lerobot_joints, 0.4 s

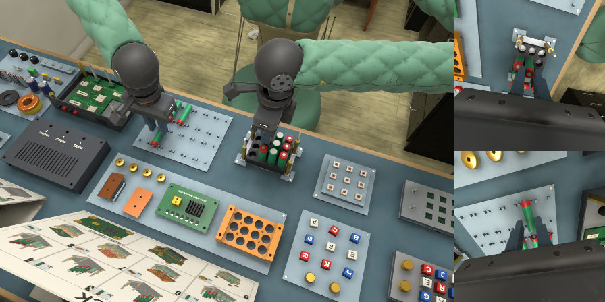R joints 120 33 -125 104 -68 68 59, 770 -121 37, 0 1 -100, 1 -100 -1, 23. L joints 100 44 -91 110 98 -93 157, 723 145 90, 1 0 -100, -100 -1 -1, 17. Torso joints 454. Base. Camera 1134 222 698, -47 -21 -86, -38 93 -1
{"right_j1.pos": 120.5, "right_j2.pos": 32.7, "right_j3.pos": -124.7, "right_j4.pos": 103.6, "right_j5.pos": -67.9, "right_j6.pos": 68.4, "right_j7.pos": 58.6, "right_grip.pos": 21, "left_j1.pos": 100.3, "left_j2.pos": 43.5, "left_j3.pos": -90.9, "left_j4.pos": 110.2, "left_j5.pos": 98.2, "left_j6.pos": -92.8, "left_j7.pos": 157.1, "left_grip.pos": 15, "t1.pos": 454.0, "forward.pos": 0.0, "left.pos": 0.0, "turn_left.pos": 0.0}

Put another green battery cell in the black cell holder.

{"right_j1.pos": 119.8, "right_j2.pos": 32.7, "right_j3.pos": -125.0, "right_j4.pos": 103.7, "right_j5.pos": -68.6, "right_j6.pos": 67.7, "right_j7.pos": 58.9, "right_grip.pos": 21, "left_j1.pos": 100.2, "left_j2.pos": 43.7, "left_j3.pos": -90.9, "left_j4.pos": 110.4, "left_j5.pos": 98.1, "left_j6.pos": -92.7, "left_j7.pos": 157.1, "left_grip.pos": 0, "t1.pos": 454.0, "forward.pos": -0.1, "left.pos": 0.1, "turn_left.pos": 0.0}
